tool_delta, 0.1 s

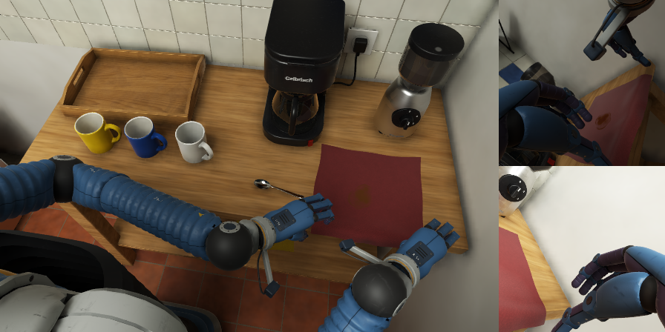R 360 737 268, 43 85 30, 69 -53 49, 54, tips 15 6 144, 23 76 142, 6 76 142, -10 77 137. L 129 731 307, 44 85 27, -73 52 -44, 54, tips 15 -7 144, 23 -76 142, 6 -76 142, -10 -77 137. Camera 1667, -1 84 55, 100 2 0

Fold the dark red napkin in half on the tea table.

R501478529495499503499t500501499i500500500r500500500 L502520537506499499499t500500500i500500500m500500501r500500500
